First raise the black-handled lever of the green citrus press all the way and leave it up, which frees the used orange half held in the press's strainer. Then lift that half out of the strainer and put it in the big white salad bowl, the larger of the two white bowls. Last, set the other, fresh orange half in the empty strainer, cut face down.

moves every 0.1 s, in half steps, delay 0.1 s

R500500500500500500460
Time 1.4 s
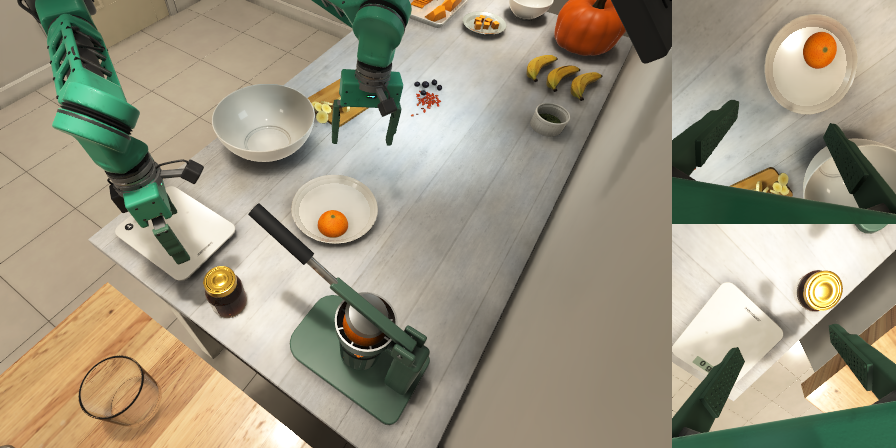C555 R433650348511599496541492409104e381587434 L517650409494600493400493495104e471586494

R499492496497504496460
R497480490495512491460
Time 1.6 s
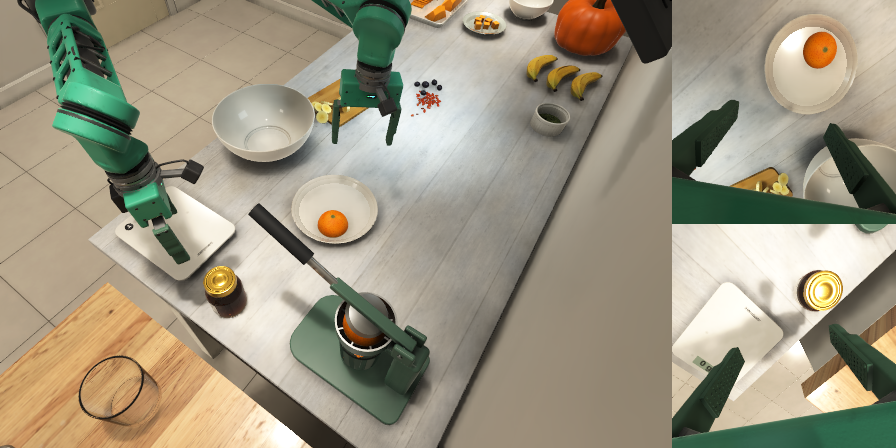C555 R433650348511599496541491409104e381587434 L517650409494600493400493495104e471586494

R492468483492520485500
R491460479489526481500
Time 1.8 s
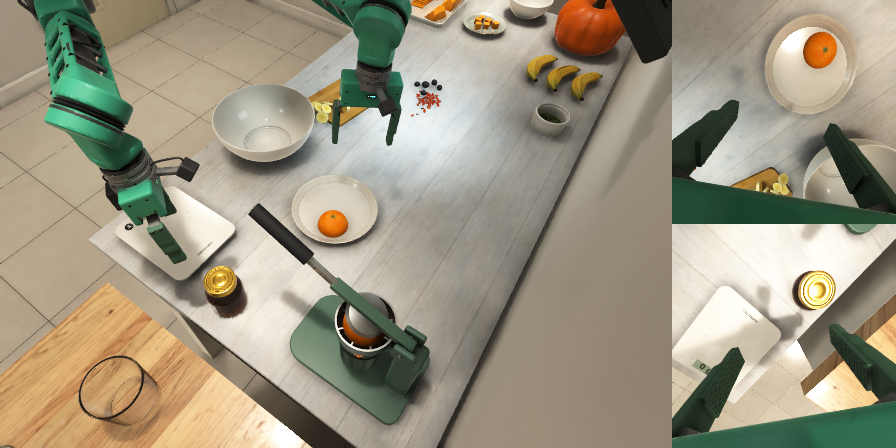C555 R433647347516598492534487407099e380586436 L517650409493600493400493495104e471586494

R490454475487530478461
R490452475487530478500
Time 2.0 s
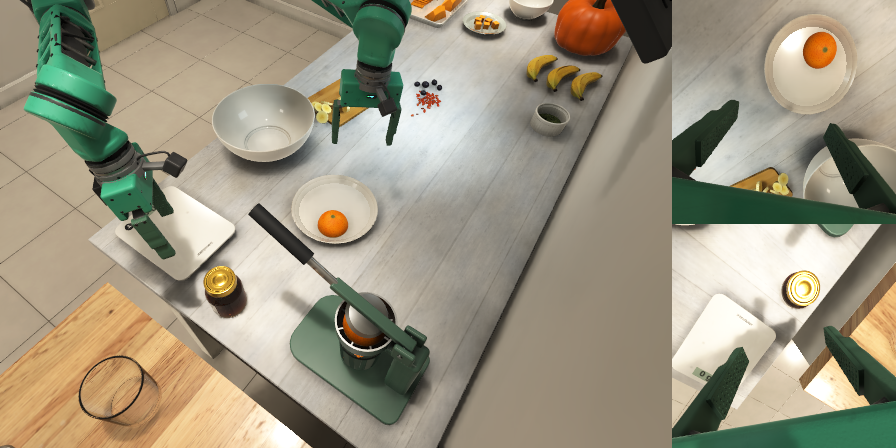C555 R432642344522597486523481405083e379586439 L517650409493600493400493495104e471586494

R488452473487530478500
R488452473489530477500
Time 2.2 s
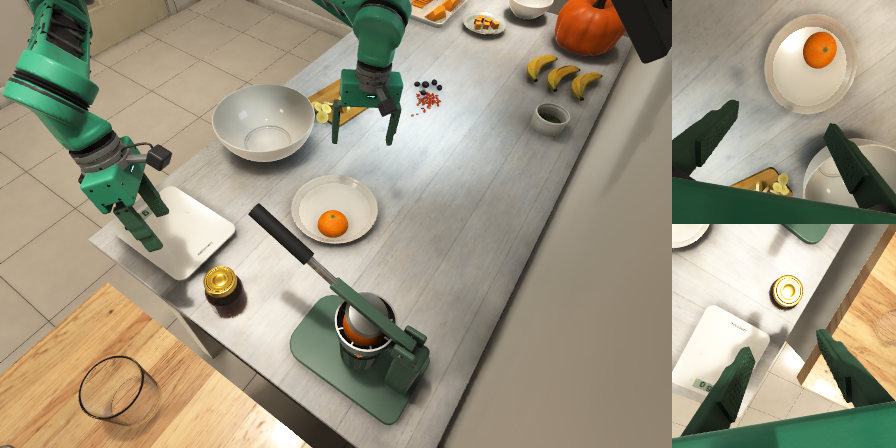C555 R431638342527594479512475404065e378585442 L517650409493600493400493495104e471586494

R488452473486530476500
R488450473486530476500
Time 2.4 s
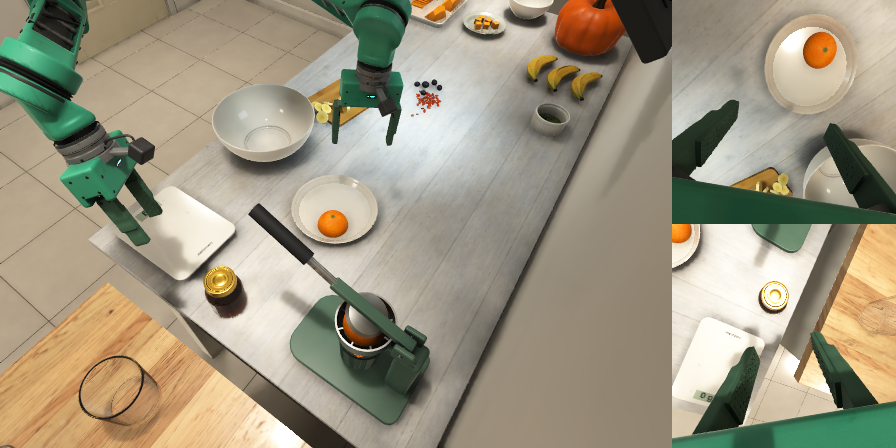C555 R429633339533590472500471404060e378584446 L517650409493600493400493495104e471586494

R486450474487530478500
R486450474487530478500
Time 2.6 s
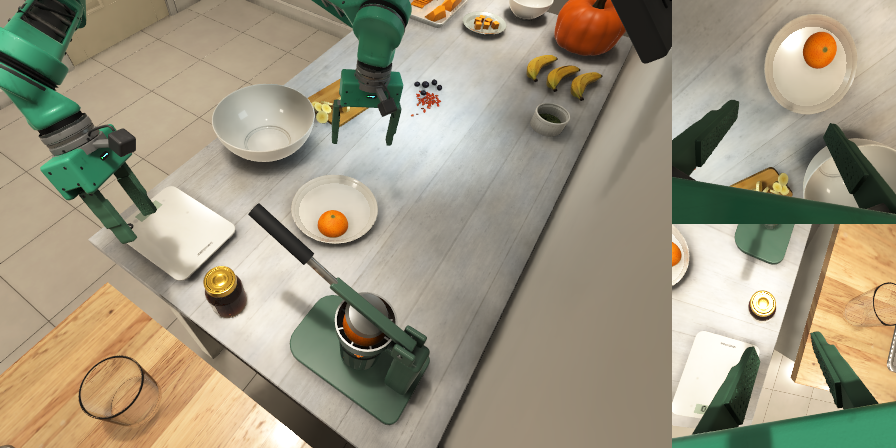C555 R428628337536586465487467406060e378584449 L517650409493600493400493495104e471586494

R486450472487530478500
R486452474487528478500
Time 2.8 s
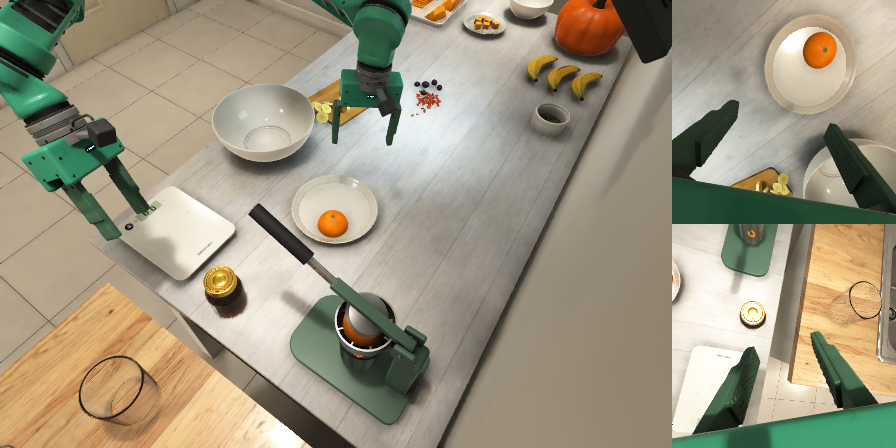C555 R427623334539582457475465410060e378583452 L517650409493600493400493495104e471586494

R486450474487530478500
R484450474487530478500
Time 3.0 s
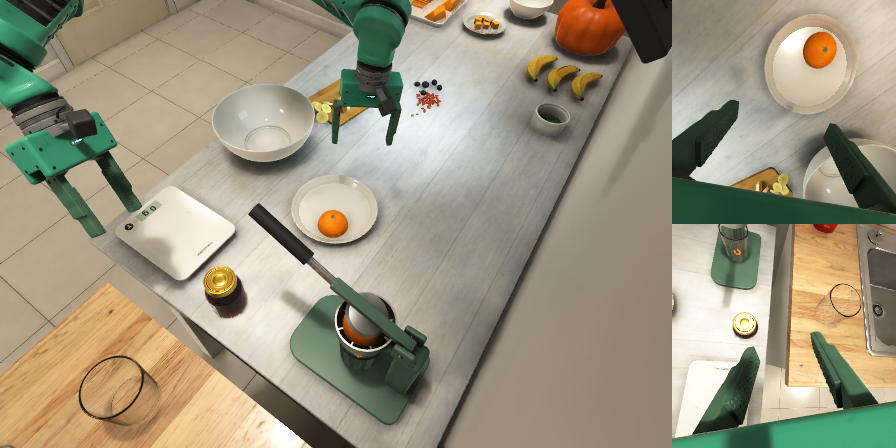C555 R425618331540577450464463414060e378582454 L517650409493600493400493495104e471586494

R484452476489528477500
R487460480489524481500
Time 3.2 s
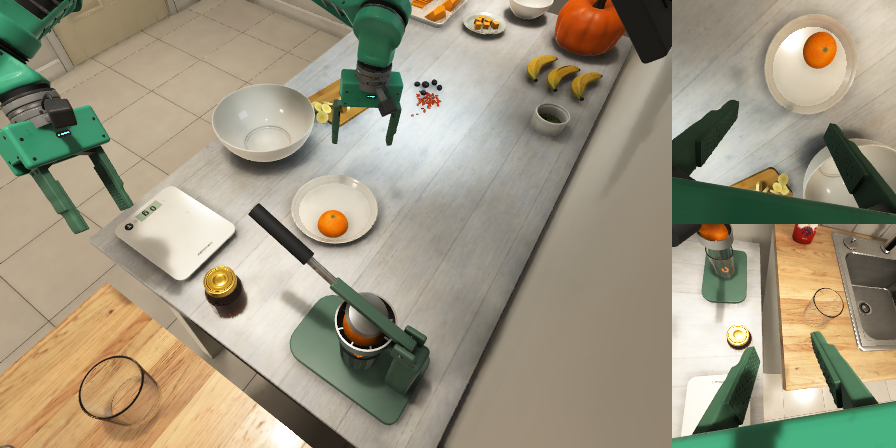C555 R424613329541571443452463420060e378581456 L517650409493600493400493495104e471586494

R490472485492516489500
hold
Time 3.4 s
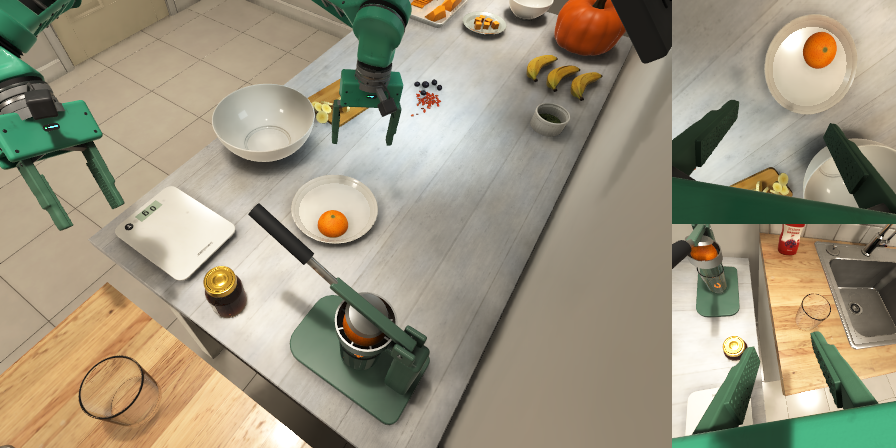C555 R423610327540568438446463424060e378581458 L517650409494600493400493495104e471586494

R499496496498502498500
hold
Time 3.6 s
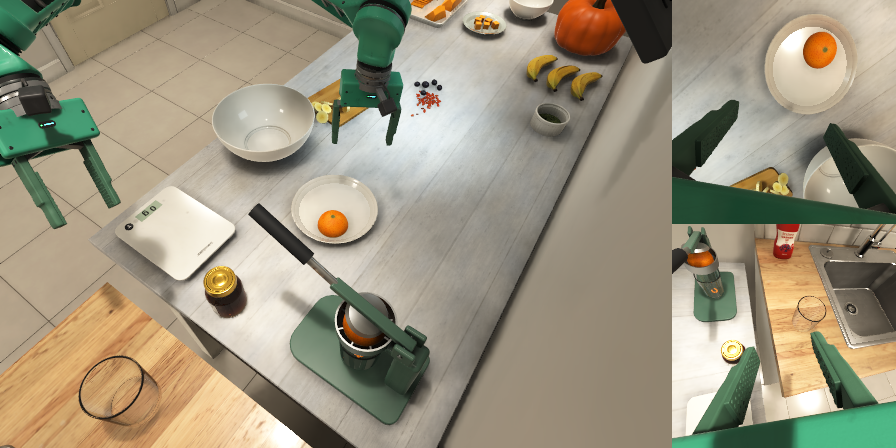C555 R423610327540567438445463425060e378581458 L517650409494600493400493495104e471586494

hold
B500501502
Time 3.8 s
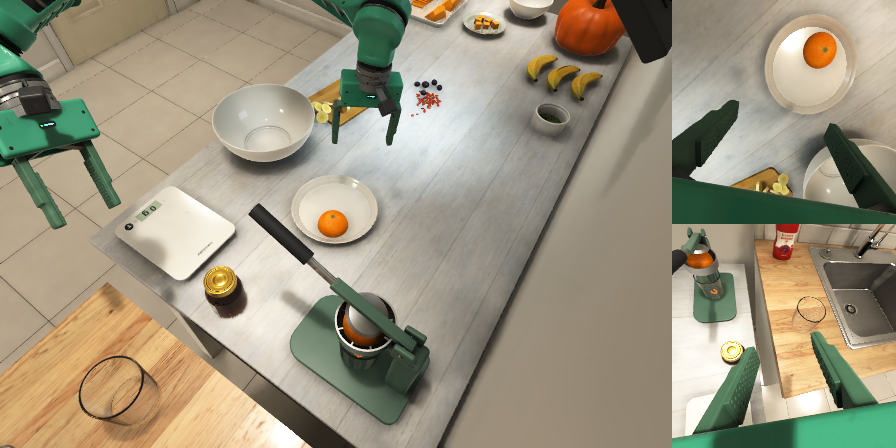C555 R423610327540567437445463425060e378581458 L517650409494600493400493495104e471586494

B503507512
R500500502 B506516529
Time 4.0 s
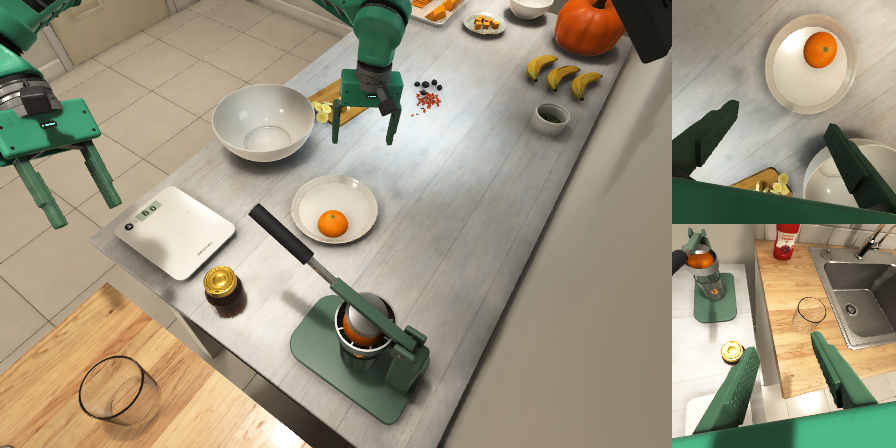C555 R425609327541567438446463424060e379581458 L518650411493600493400493494104e471586495

B509525546
B511530554
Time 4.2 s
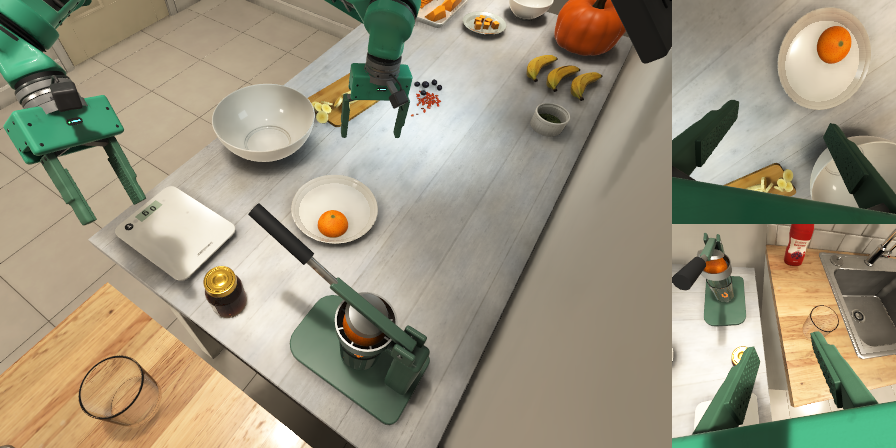C555 R439609331545567441451463421060e384581459 L527650421494600492401493488104e475586502

B511530553
B509524543
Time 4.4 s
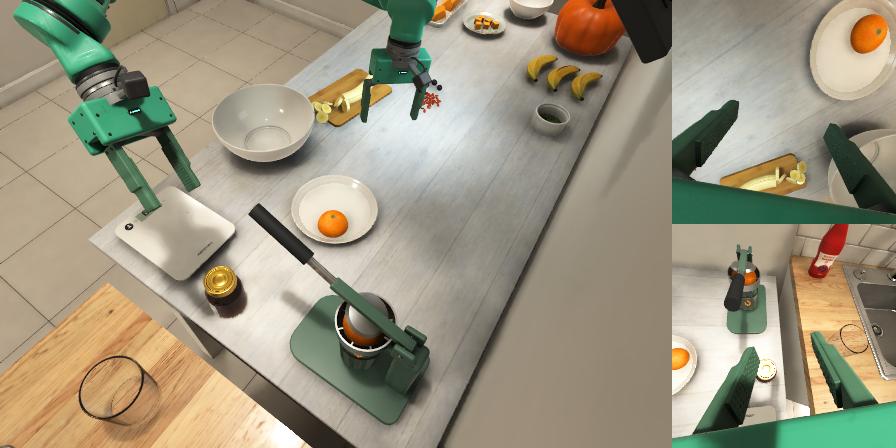C555 R458610338550567445458463417060e392581460 L538650434495600492402493479104e478586511

B505514526
hold
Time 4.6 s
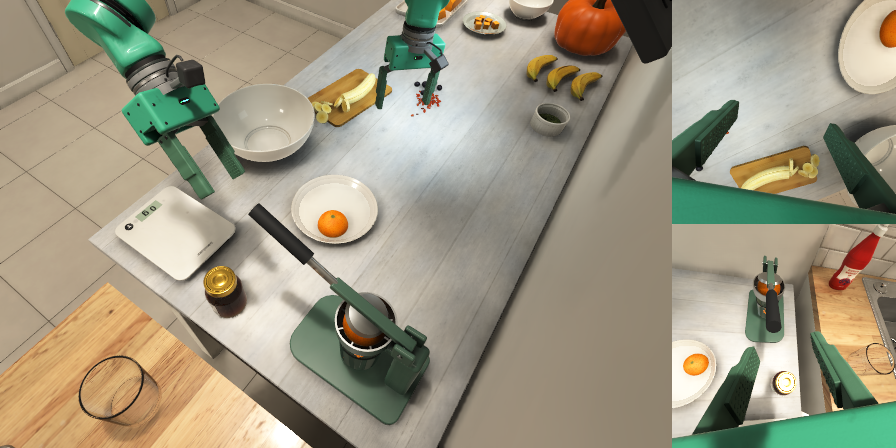C555 R468610343552567447461463415060e396580461 L543650443495600492403493475104e480586516

hold
hold
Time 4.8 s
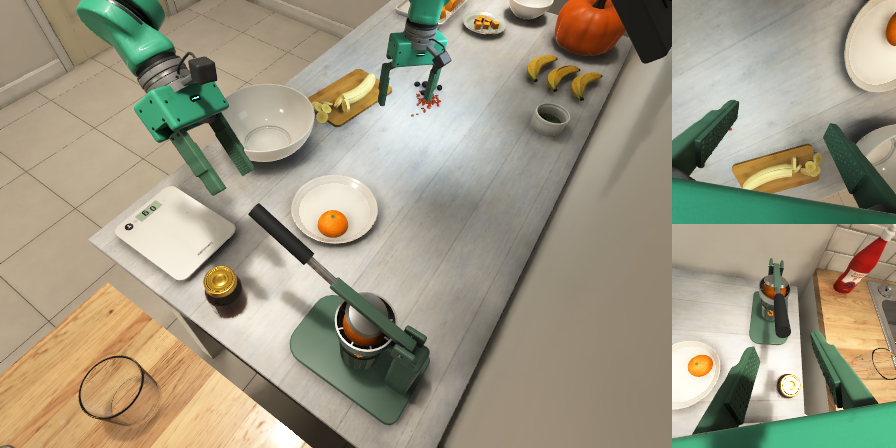C555 R467610342552567447462463415060e396580461 L542650442495600491403493475104e480586516

hold
hold
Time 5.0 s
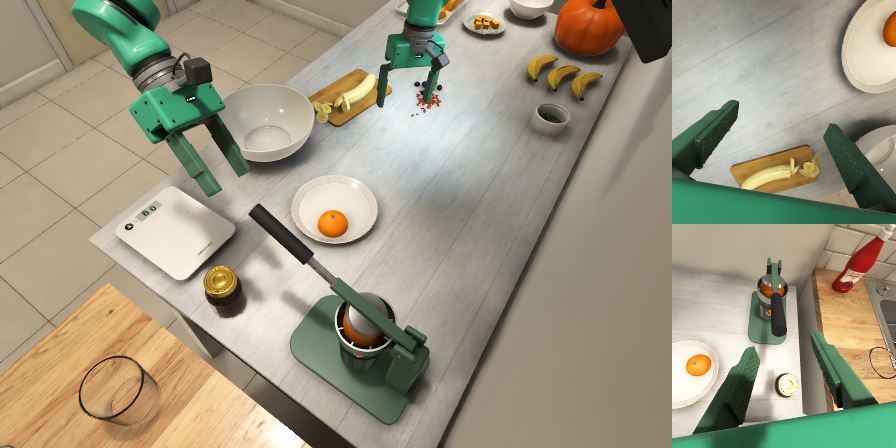C555 R467610342552567447461463415060e396580461 L542650442495600492403493475104e480586515

hold
R517514490500500502490
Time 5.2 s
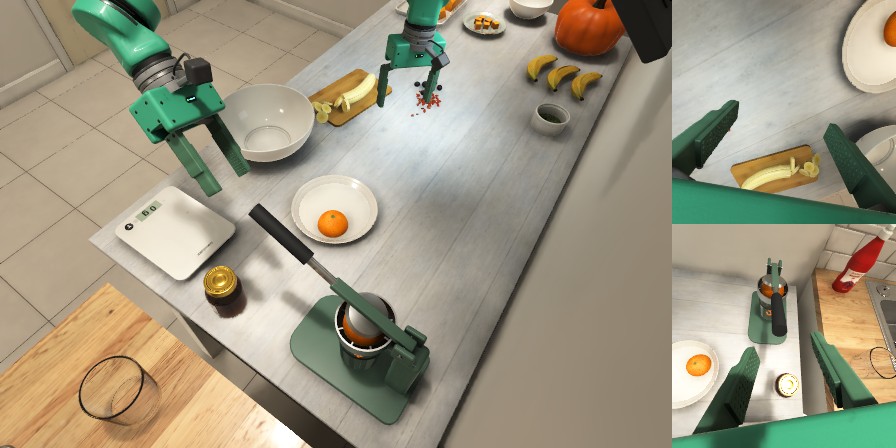C555 R467610342552567447461463415060e396580461 L542650442495600492403493475104e480586515

R533532479503502506500
R546546467503502506500
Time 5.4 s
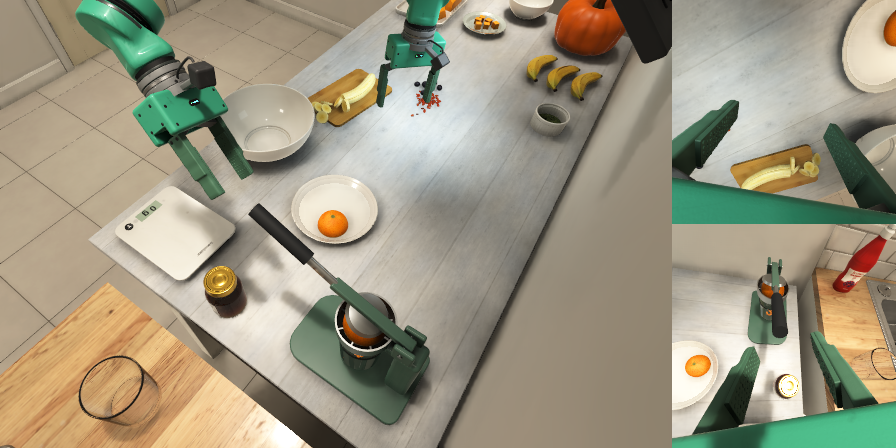C555 R470613340551568447462463415060e396582457 L542650442495600492403493475104e480586515

R547550463503502506500
R540546466503500504491
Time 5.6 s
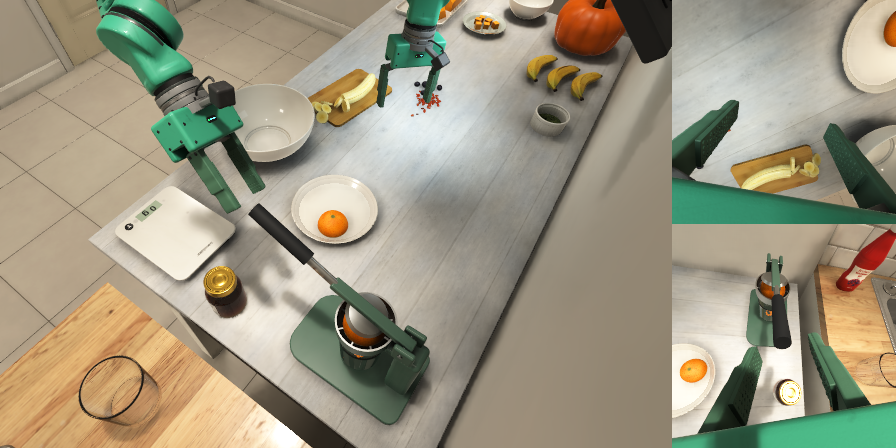C555 R475618336549570448462463415050e398584452 L542650442495600492403493475104e480586515

R531536473500500502470
R516522484
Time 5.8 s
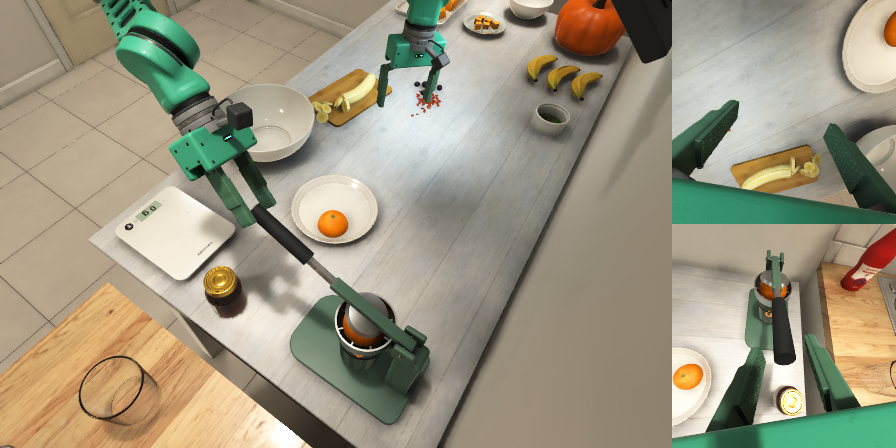C555 R478621333549570448462463415039e400585448 L542650442495600492403493475104e480586515

R507510495500500500500
R500502500
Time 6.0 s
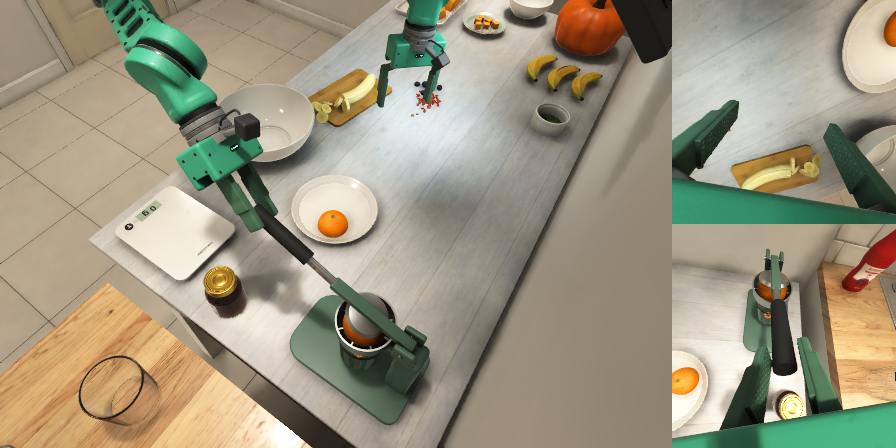C555 R479622332549570448462463415023e400586447 L542650442495600492403493475104e480586515

hold
hold
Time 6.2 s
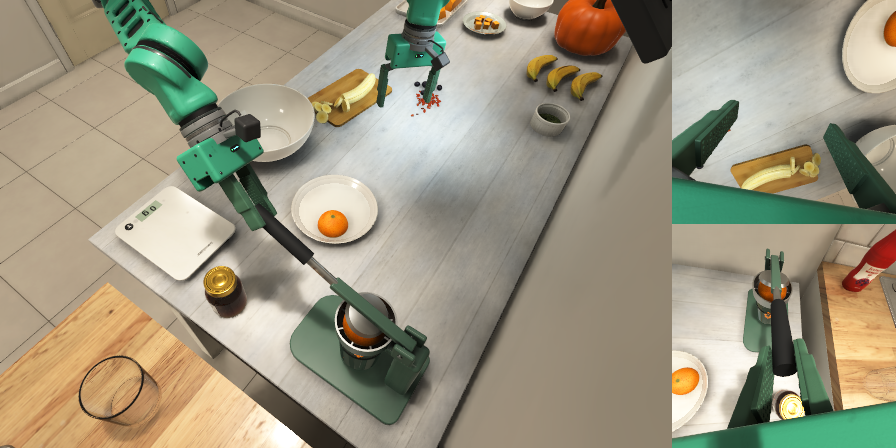C555 R479622333549570448462463415023e400586447 L542650442495600492403493475104e480586515

R500502500500500500497
R500498500
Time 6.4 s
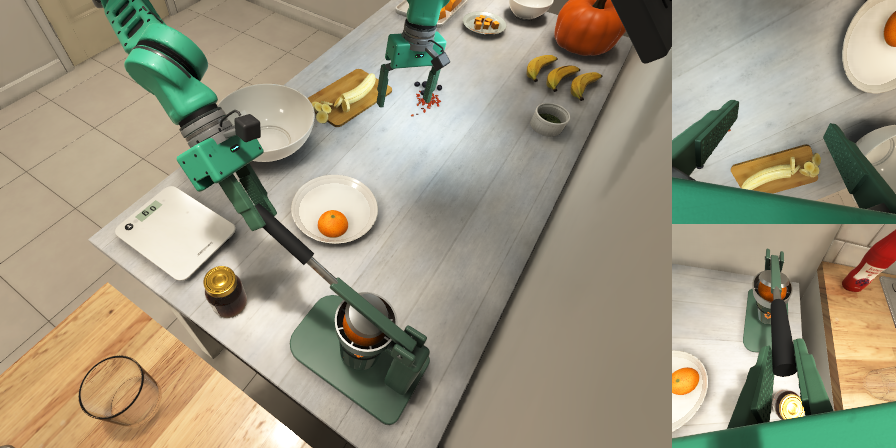C555 R479622333549570448462463415023e400586447 L542650442495600492403493475104e480586515

R508484497502498500500
R515466492504494497500
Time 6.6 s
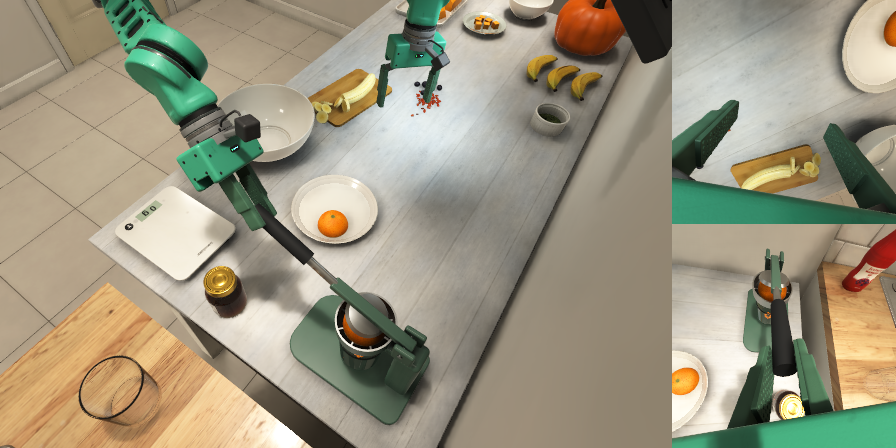C555 R479622332549571448462464415023e400586446 L542650442495600492403493475104e480586515

R526444486503490495500
R535430479505486493500
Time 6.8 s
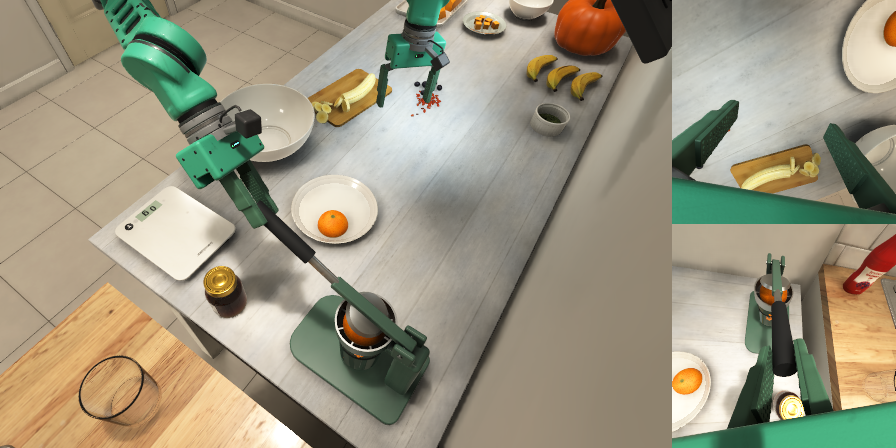C555 R481617331551571451464465413023e402586444 L542650442495600492403493475104e480586515

R548418471507484493500
R559410463509484491507
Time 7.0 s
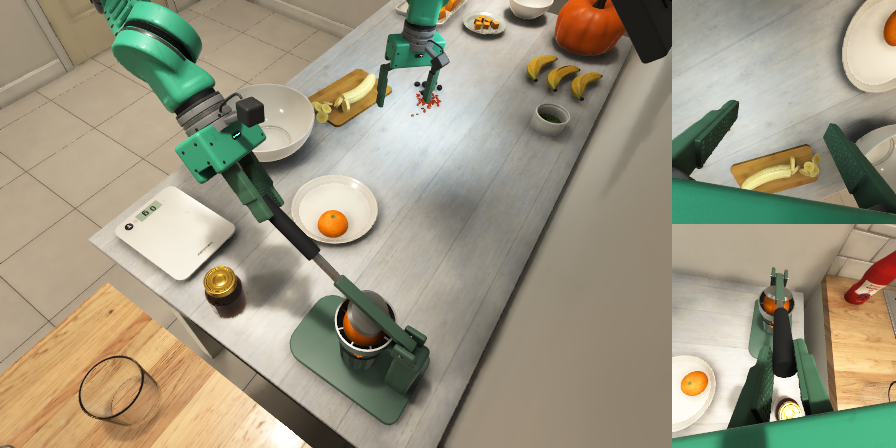C555 R485610329555571455468468411023e405585438 L542650442495600492403493475104e480586515

R569410458511484490500
R574414453513486490500
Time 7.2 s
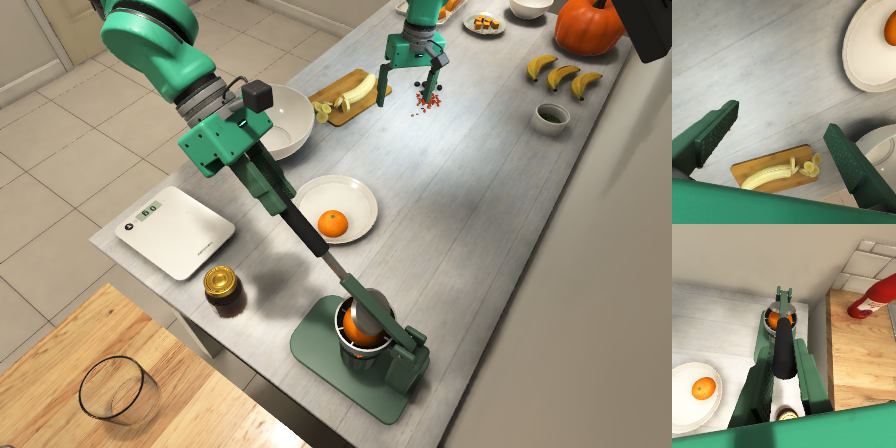C555 R491601326559570461472472408023e410584429 L542650442495600492403493475104e480586515

R580422448515486490500
R583430446514488488500
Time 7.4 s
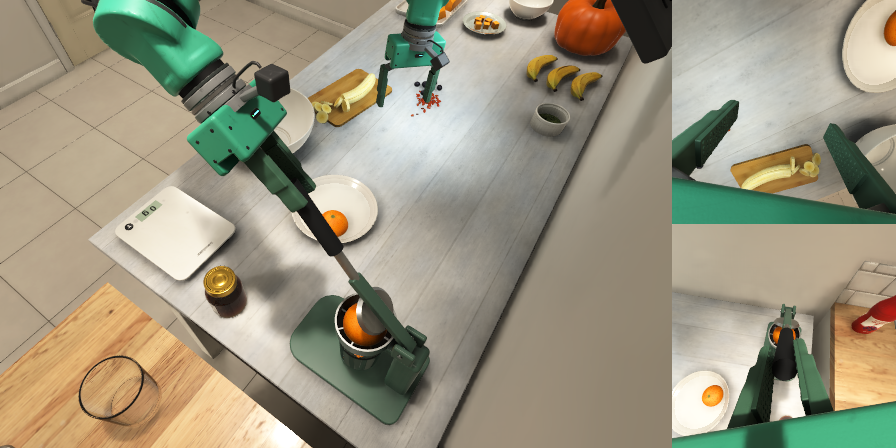C555 R499593321563570467475478406023e416582419 L542650442495600492403493475104e480586516

R589440443514488488500
R591448441516490488500
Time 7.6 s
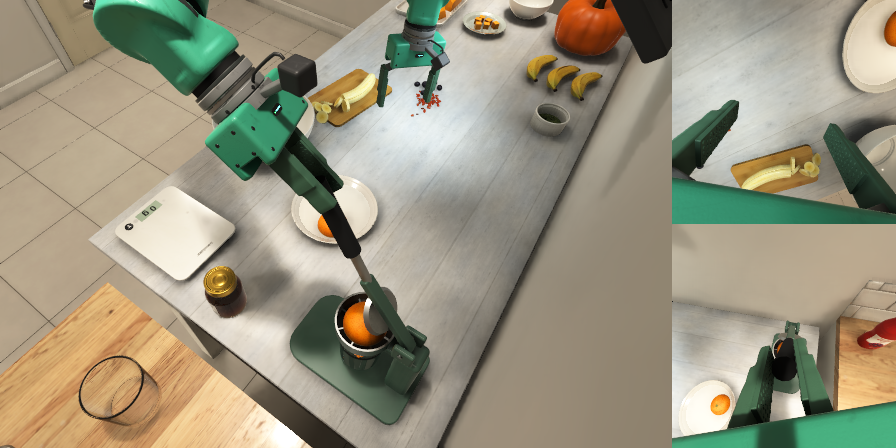C555 R508587316567569472478483404023e422578409 L542650442495600492403493475104e480586516

R592458438516492486500
R594466436516496486500
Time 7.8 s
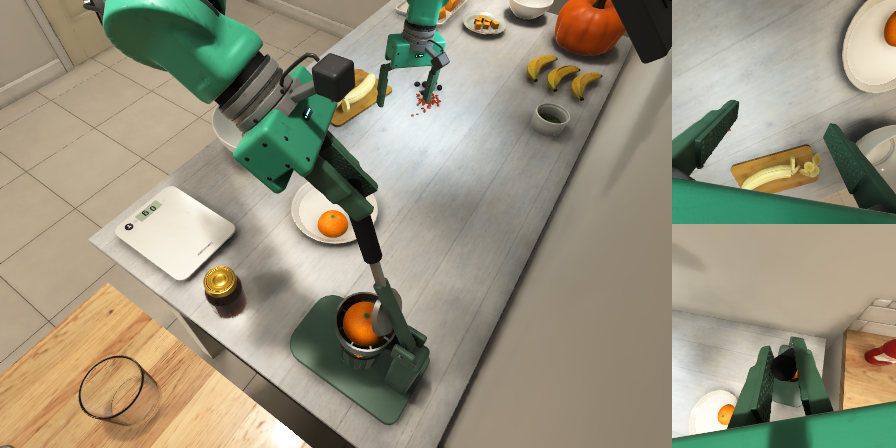C555 R517582310571567479480490403023e428572400 L542650442495600492403493475104e479586516

R594478436516498488500
R596486434517500490500e559438417 Le498500500
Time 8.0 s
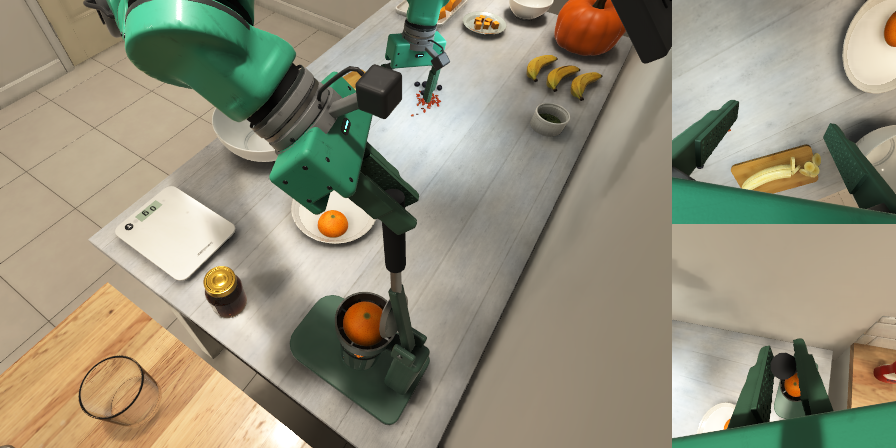C555 R527579304573566483481496402023e433566391 L542650442495600492403493475104e479586516

R594496434519500489500
R590504437517502492500
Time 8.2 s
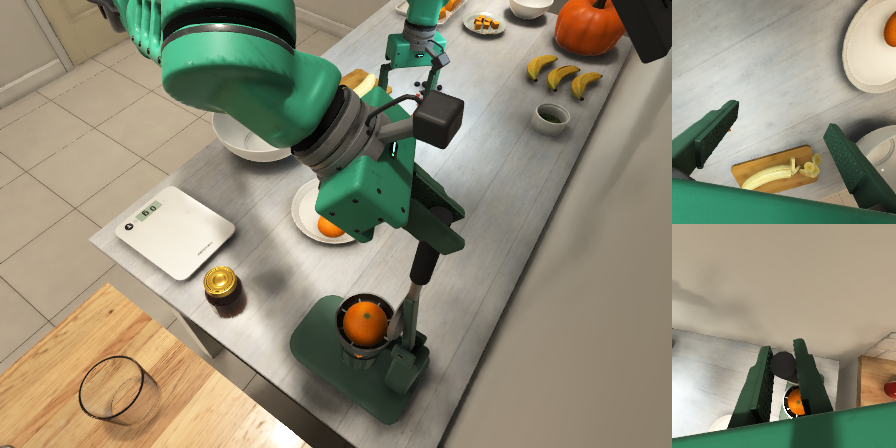C555 R536578297576564488482503402023e439559383 L542650442495600492403493475104e479586516

R577510445515504492500
R564514453511504494500
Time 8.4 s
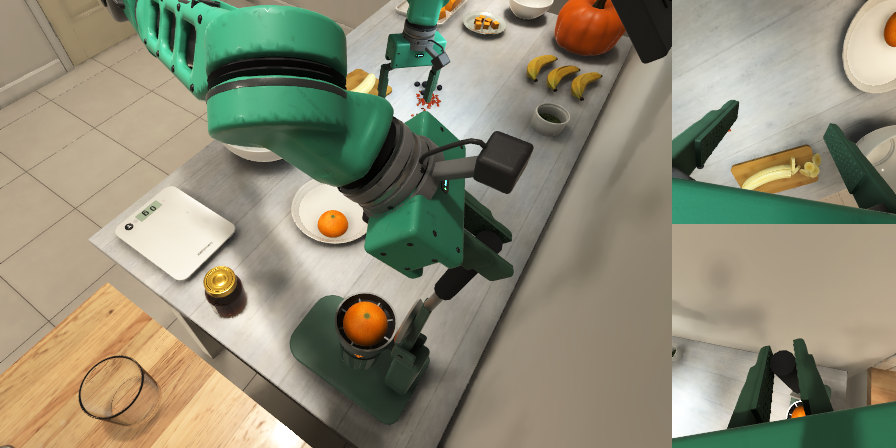C555 R544579292577563490481508402023e445551377 L542650442495600492403493475104e480586515

R548514465509504495500
R535512473508504497517
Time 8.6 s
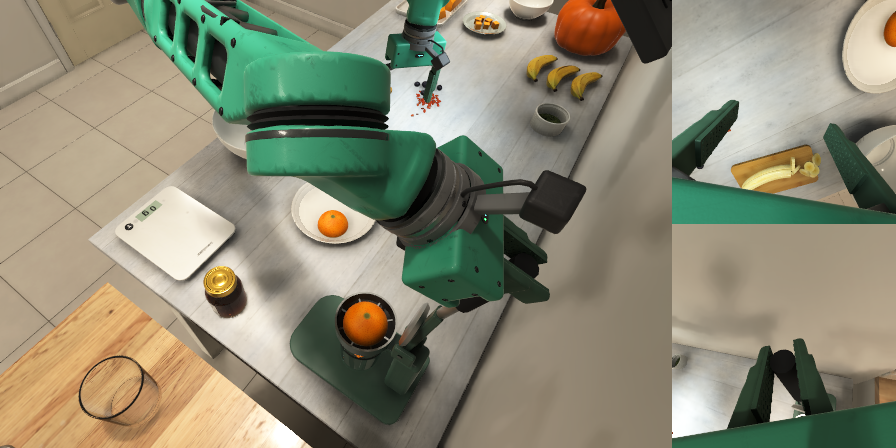C555 R550580288578562492480512403023e448543372 L542650442495600492403493475104e480586515

R518508483
R507506491
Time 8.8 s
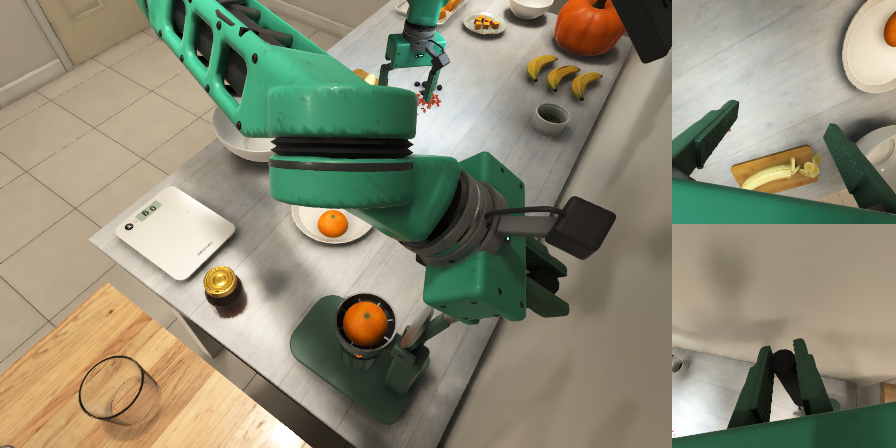C555 R552581287578562492480514403023e450539370 L542650442495600492403493475104e480586515

hold
R500502500
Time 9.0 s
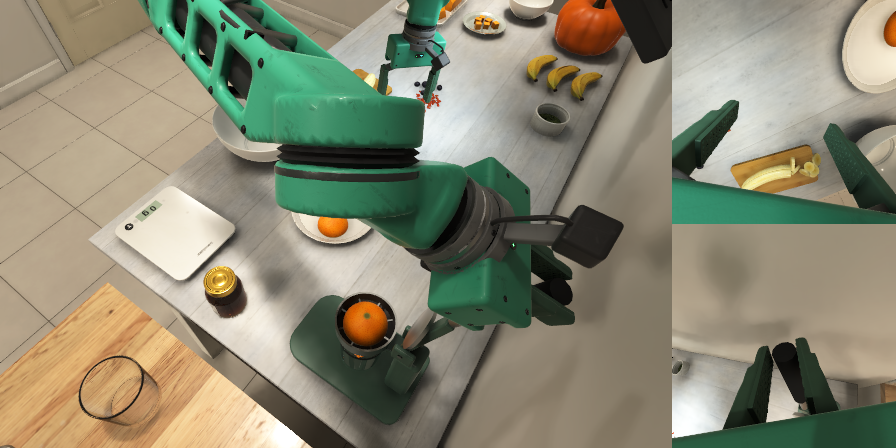C555 R552581286578562492479514403036e450538370 L542650442495600492403493475104e480586515

hold
hold
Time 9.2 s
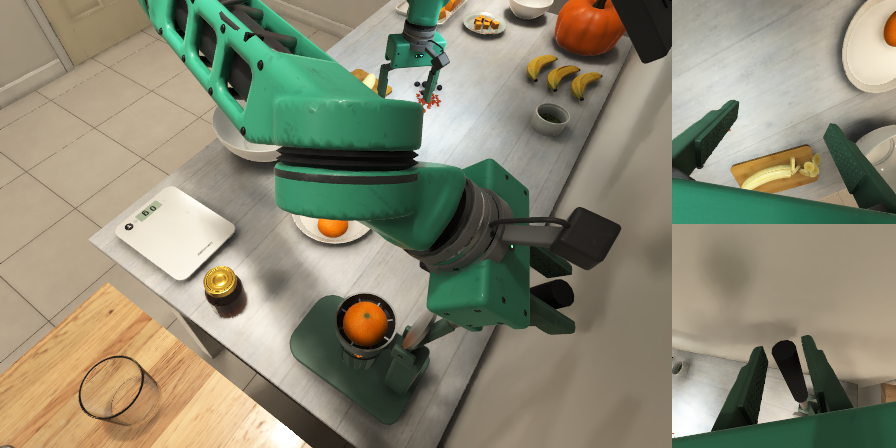C555 R552581286578562492479514403040e450538370 L542650442495600492403493475104e480586515

hold
hold
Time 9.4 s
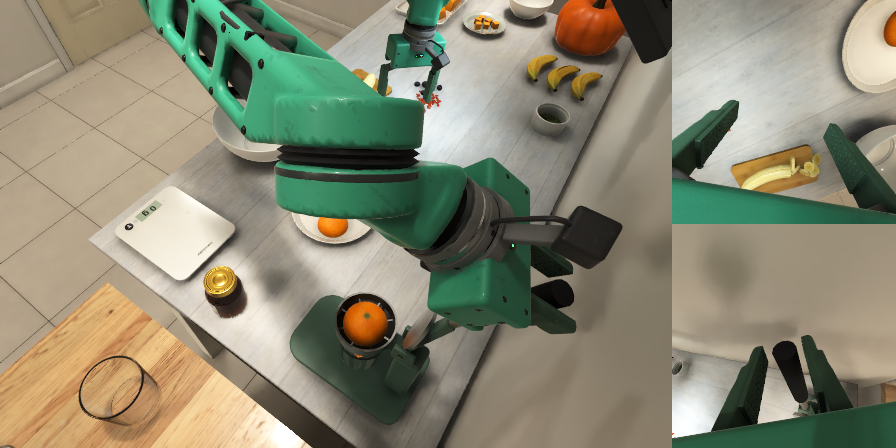C555 R552581286578562492479514403040e450538370 L542650442495600492403493475104e480586515

hold
R470500502
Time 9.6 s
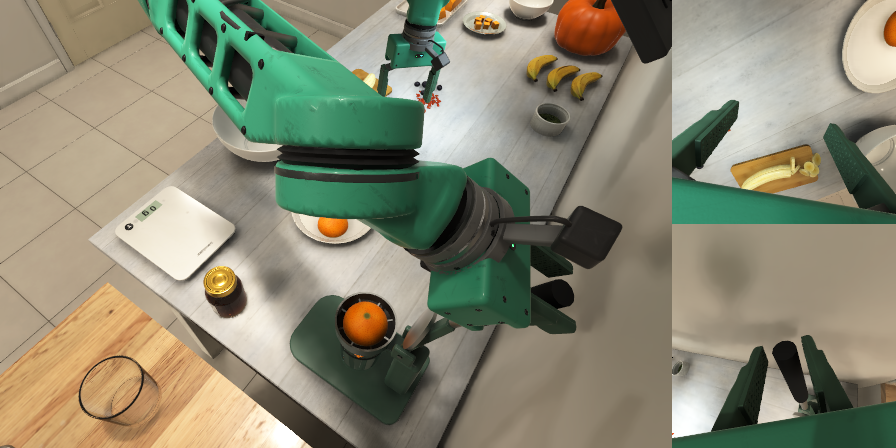C555 R552581286578562492479514403040e450538370 L542650442495600492403493475104e480586515

R438504507
R412528519500502502500
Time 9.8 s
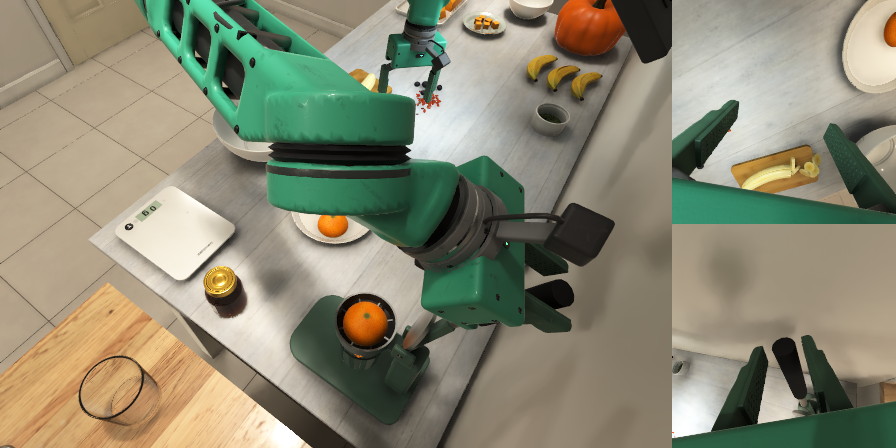C555 R547581286578562492479514403040e447544372 L542650442495600492403493475104e480586515

R409552529499502506524
R424580537497502510500
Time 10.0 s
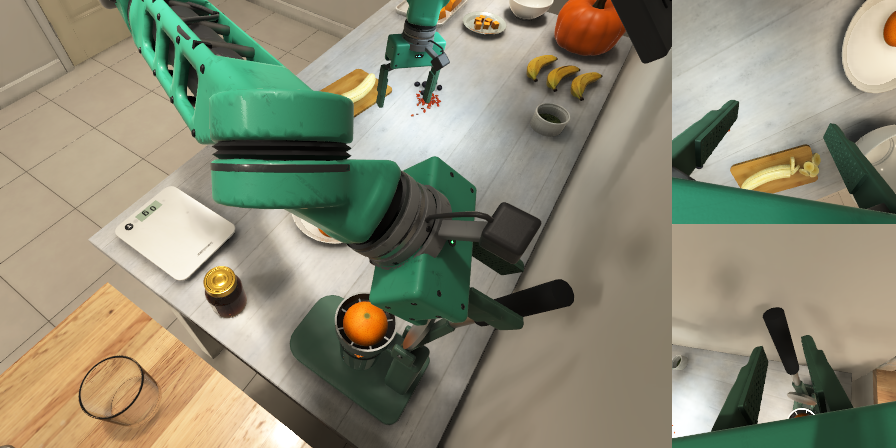C555 R538586289577563491478513403040e441553376 L542650442495600492403493475104e480586515

R441598541496502513500
R454606543496502513500
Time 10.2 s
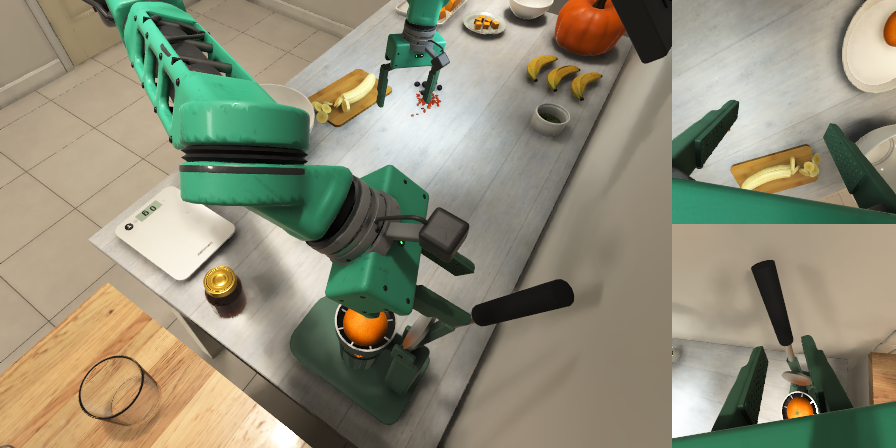C555 R532595293574566489476510403040e438560382 L542650442495600492403493475104e480586515

R456610545496502513500e471568555
R456608545496502513500
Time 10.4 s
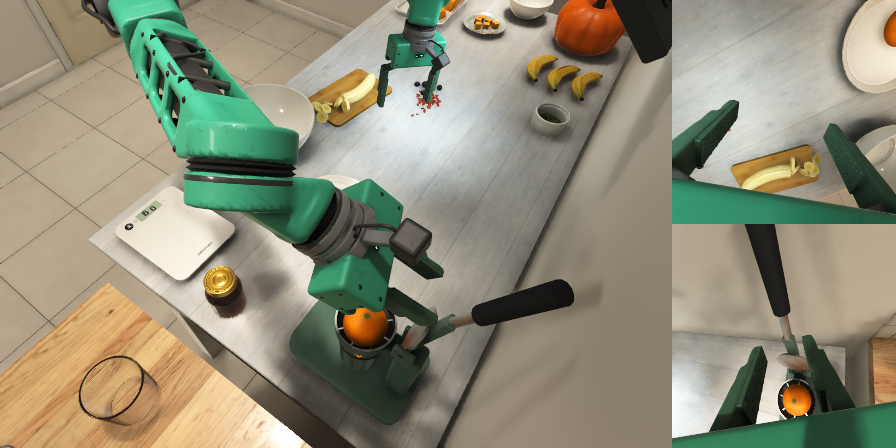C555 R527606297571569487475508403049e435566387 L542650442495600492403493475104e480587515

R456608543496502513500
R455604541494502513500
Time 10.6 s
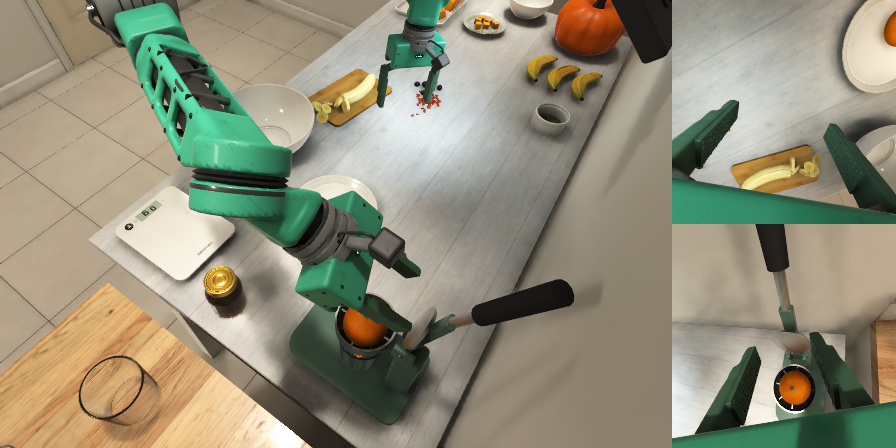C555 R523616302568572486474505404064e432572392 L542650442495600492403493475104e480587515

R459600540496502513500
R467582535495502511500
